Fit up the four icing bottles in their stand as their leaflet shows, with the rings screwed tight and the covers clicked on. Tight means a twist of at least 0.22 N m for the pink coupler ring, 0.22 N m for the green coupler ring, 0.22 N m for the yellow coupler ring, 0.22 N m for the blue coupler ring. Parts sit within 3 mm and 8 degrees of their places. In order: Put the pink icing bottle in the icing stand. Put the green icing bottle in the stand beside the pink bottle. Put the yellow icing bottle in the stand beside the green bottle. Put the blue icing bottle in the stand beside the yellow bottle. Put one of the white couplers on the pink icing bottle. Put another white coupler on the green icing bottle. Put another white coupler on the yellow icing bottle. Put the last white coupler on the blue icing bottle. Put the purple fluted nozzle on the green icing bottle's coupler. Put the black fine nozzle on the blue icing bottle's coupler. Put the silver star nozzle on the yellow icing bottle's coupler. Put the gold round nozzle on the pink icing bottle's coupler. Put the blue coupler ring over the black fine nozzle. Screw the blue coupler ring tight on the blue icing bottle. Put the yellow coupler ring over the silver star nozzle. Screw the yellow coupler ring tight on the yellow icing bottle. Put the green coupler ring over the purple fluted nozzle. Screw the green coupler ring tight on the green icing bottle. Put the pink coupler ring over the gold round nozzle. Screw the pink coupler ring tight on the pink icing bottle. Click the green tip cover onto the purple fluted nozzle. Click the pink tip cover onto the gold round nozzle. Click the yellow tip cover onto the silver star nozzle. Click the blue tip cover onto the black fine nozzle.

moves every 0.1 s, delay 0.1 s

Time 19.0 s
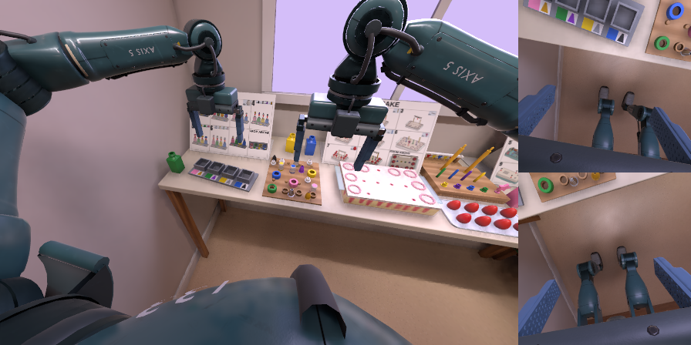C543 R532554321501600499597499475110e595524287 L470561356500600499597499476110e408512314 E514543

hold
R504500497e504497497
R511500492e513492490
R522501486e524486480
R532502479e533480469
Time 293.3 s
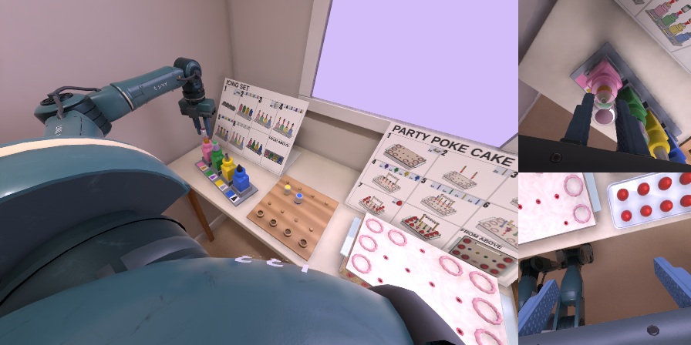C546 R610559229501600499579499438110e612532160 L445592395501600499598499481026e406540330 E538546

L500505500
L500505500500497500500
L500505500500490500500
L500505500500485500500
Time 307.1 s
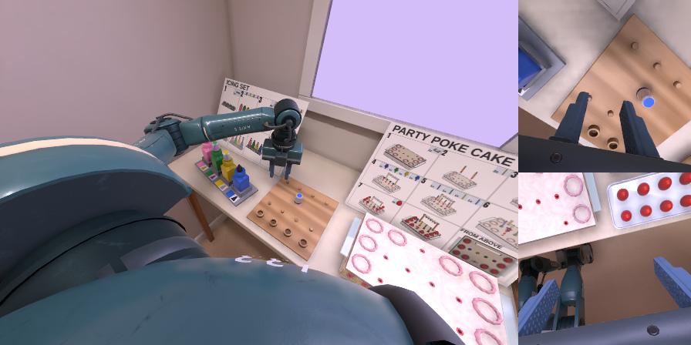C546 R610559229501600499579499438110e612532160 L519606347500600499598500480041e445561343 E538546

L540523485500500499496
L529522489
L516519493
L507512497
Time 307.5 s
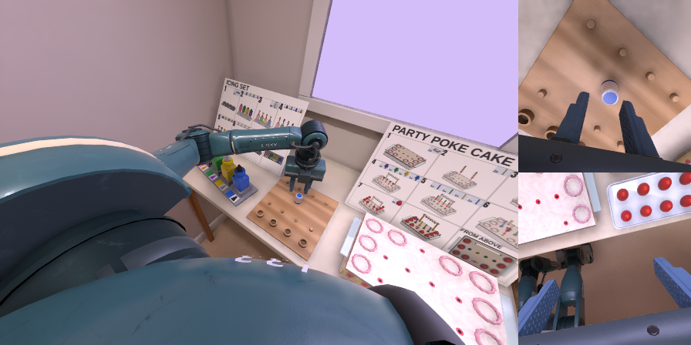C546 R610559229501600499579499438110e612532160 L532615342500600499598500480037e457566341 E538546

hold
hold
L500508501
L500516501
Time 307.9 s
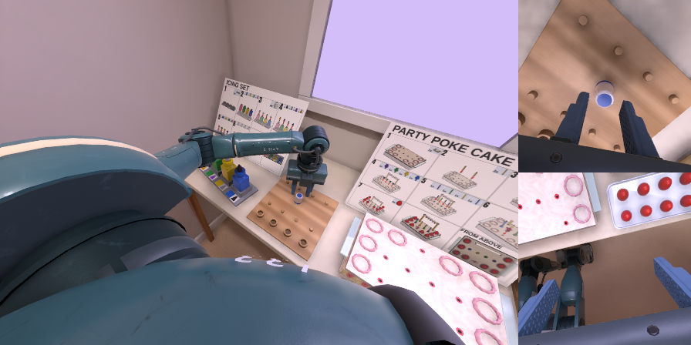C546 R610559229501600499579499438110e612532160 L533618342501600499598499480037e458567341 E538546

L500518500
L500515500
L500509500
L500504500
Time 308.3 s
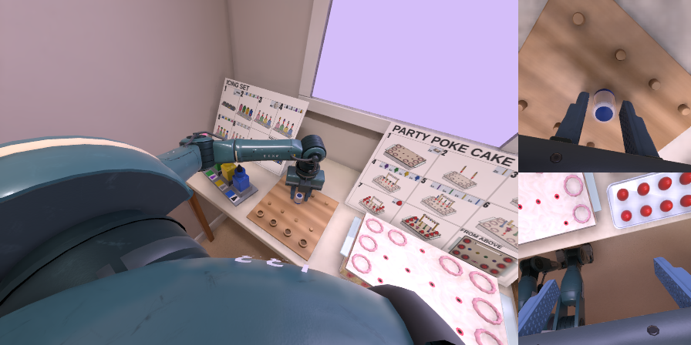C546 R610559229501600499579499438110e612532160 L533624342500600499598499480037e458569340 E538546

hold
hold
L500500500500500500480
hold
hold
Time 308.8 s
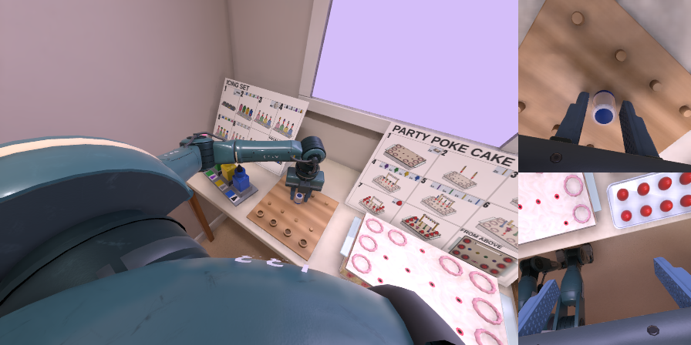C546 R610559229501600499579499438110e612532160 L533625342501600499598499480032e458570340 E538546

hold
hold
hold
L500499500
L500492500
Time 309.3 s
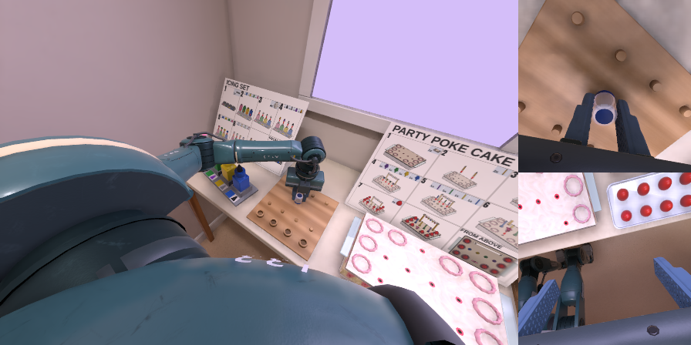C546 R610559229501600499579499438110e612532160 L533624342501600499598499480025e458570340 E538546

L497484501
L486478504
L474473506
L466471508
